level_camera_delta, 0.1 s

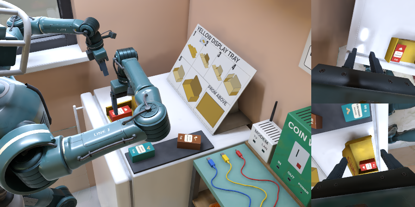R -91 747 903, 0 100 0, -91 0 -42, 93. L -215 757 1163, 16 98 7, 43 -1 -90, 35. Base. Camera 893, 0 63 78, 100 -1 0

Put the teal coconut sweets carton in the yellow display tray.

R522500451499501500500
